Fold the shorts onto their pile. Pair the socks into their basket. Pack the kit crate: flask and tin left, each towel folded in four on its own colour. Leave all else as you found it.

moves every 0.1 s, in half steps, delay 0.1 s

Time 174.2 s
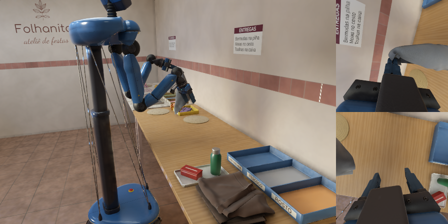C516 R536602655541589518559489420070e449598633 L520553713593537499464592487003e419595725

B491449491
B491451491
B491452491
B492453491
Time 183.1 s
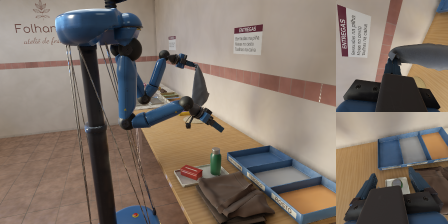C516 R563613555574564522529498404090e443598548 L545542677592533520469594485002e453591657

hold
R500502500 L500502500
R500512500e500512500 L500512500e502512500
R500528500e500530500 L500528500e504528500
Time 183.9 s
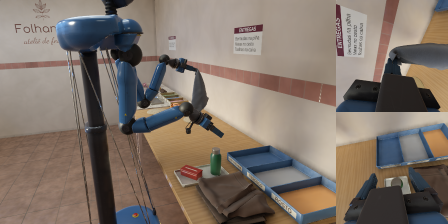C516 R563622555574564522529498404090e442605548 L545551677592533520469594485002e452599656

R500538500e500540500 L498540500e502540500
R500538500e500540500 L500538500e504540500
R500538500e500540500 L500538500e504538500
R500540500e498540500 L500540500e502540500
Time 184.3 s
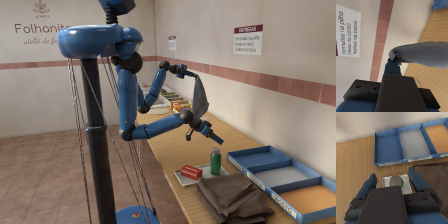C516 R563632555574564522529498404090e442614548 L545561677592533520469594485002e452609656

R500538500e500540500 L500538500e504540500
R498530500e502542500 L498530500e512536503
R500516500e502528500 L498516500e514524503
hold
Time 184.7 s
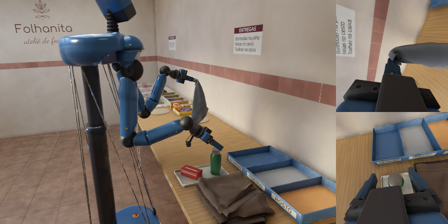C516 R563640555574564522529498404090e443624548 L545569677592533520469594485002e452618656

R500500500
hold
hold
L500500500
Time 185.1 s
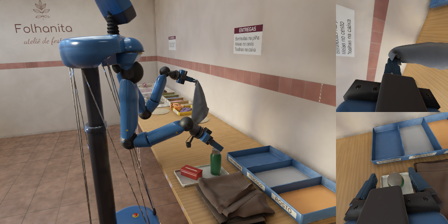C516 R563640555574564521529498404090e443625548 L545570677592533520469594485002e453619657

hold
hold
hold
hold
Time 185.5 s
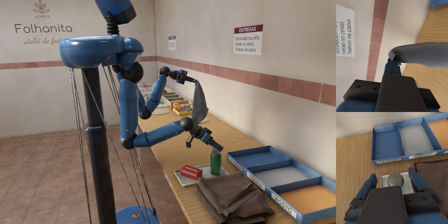C516 R563640555574564522529498404090e443625548 L545570677592533520469594485002e453619657

hold
hold
hold
hold
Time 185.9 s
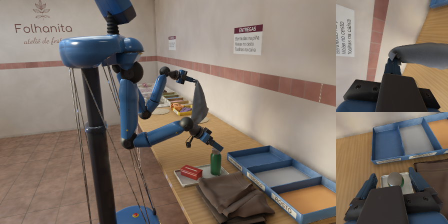C516 R563640555574564522529498404090e443625548 L545570677592533520469594485002e453619657

hold
hold
hold
hold
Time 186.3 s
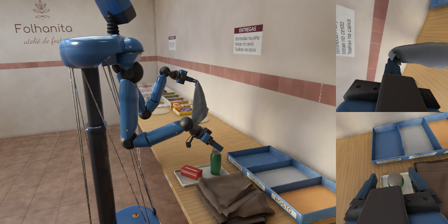C516 R563640555574564522529498404090e443625548 L545570677592533520469594485002e453619657

hold
hold
hold
hold
hold
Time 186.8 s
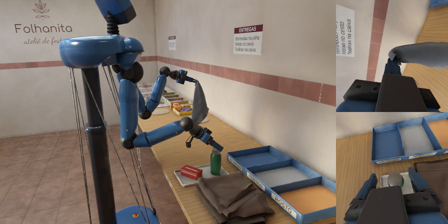C516 R563640555574564522529498404090e443625548 L545570677592533520469594485002e453619657

hold
hold
R500510500
R502522498
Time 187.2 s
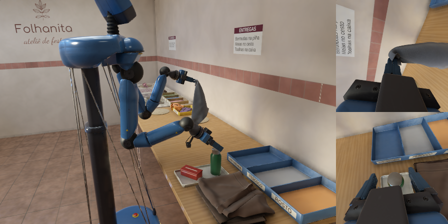C516 R563641555574564521529498404090e443625548 L545570677592533520469594485002e453619657

R504532500
R506536500
R506538502
R504540502500500500503
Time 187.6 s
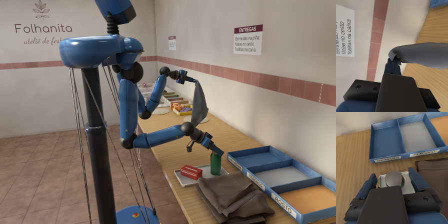C516 R564648555574564522529498404090e442625548 L545570677592533520469594485002e453619657

R504540502
R504538502
R504534502
R502530500502500500495
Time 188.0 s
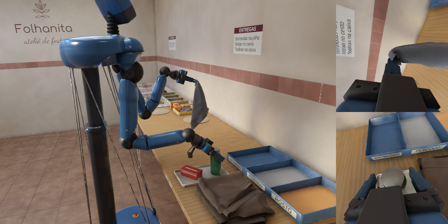C516 R565657555574564522529498404093e442625548 L545570677592533520469594485002e453619657

R502522498
R502514498
R500506500500500500505
hold
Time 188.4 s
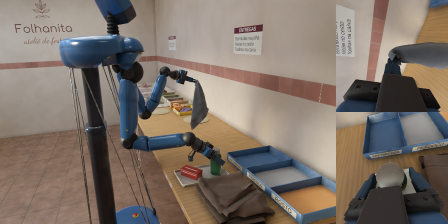C516 R566661555574564522529499404088e443625548 L545570677592533520469594485002e453619657

hold
R500500500500500500492
hold
hold
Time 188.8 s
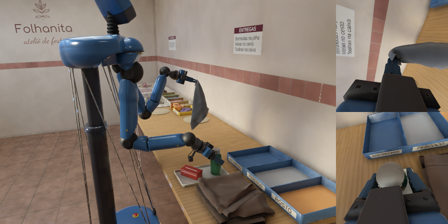C516 R566661555574564522529499404080e442625548 L545570677592533520469594485002e453619657

hold
R500498500500500500491
hold
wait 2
R500500500500500500491
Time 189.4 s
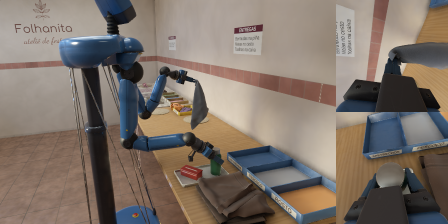C516 R566661555574564522529499404071e443625548 L545570677592533520469594485002e453619657

hold
hold
hold
R498500500500500500490
hold
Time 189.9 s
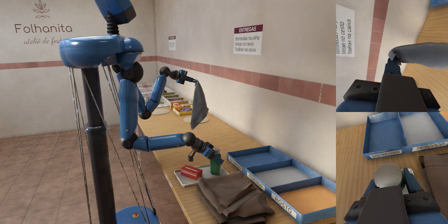C516 R566661555574564522529499404064e442625548 L545570677592533520469594485002e453619657

hold
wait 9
R500494500
R502484500
R504474502
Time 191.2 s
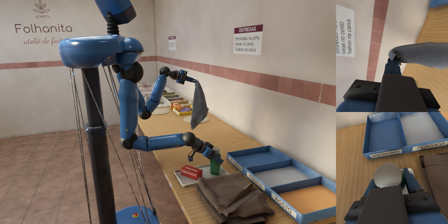C516 R565661555573564522530499404063e442625548 L545570677592533520469594485002e453619657

R502468502
R502462502
R506462502
R508466503
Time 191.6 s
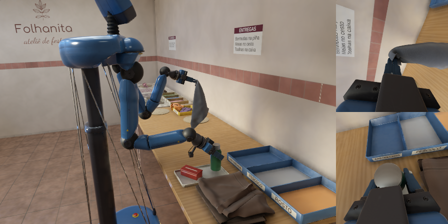C516 R566654556574564522529499404063e443625547 L545570677592533520469594485002e453619657

R508470504
R513470509
R523470513
R535472520
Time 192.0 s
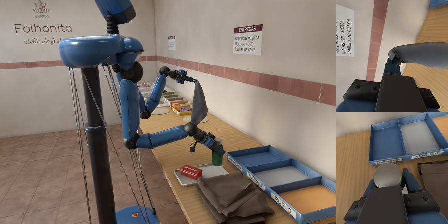C516 R569648557574564522529499404063e446625547 L545570677592533520469594485002e453619657

R547474525
R554476529
R560478532
R560480534
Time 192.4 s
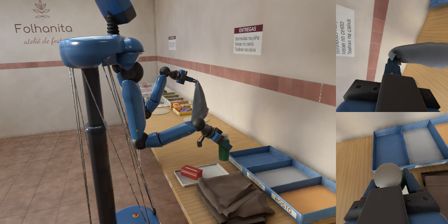C516 R580643563574564522529499404063e458625547 L545570677592533520469594485002e453619657

R560484534
R562492534
R564498536
R572502541
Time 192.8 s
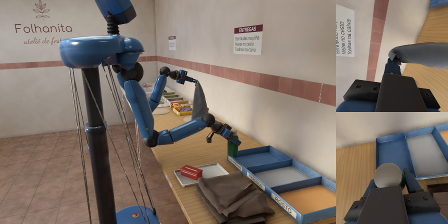C516 R595641571574564522529499404063e472624548 L545570677592533520469594485002e453619657

R579502543
R581502545
R577504545
R569506542 L498498500500500500500
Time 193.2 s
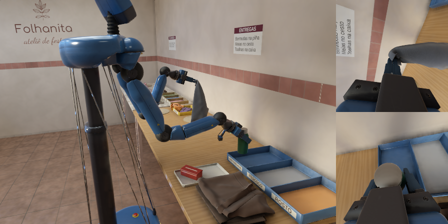C516 R612643581574564522529499404063e489618552 L545570677592533520469594485002e453619657

R562506538
R548506531
R535506524
R521512513
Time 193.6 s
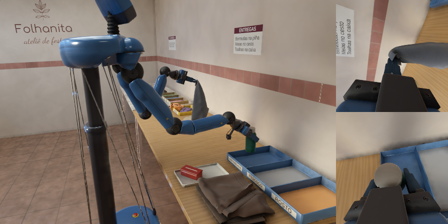C516 R625645589574564522529499404063e503610557 L545570677592534520469594485002e453618657

R514516507
R510520505
R510522505
R510522505
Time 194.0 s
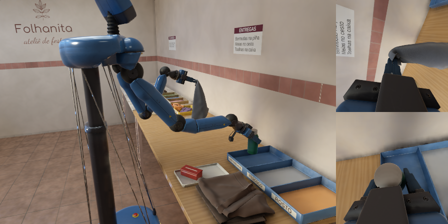C516 R629650591574564522529499404063e507607559 L545570677592533520469594485002e453618657

R508524504
R504524504
R502520504
R500518502
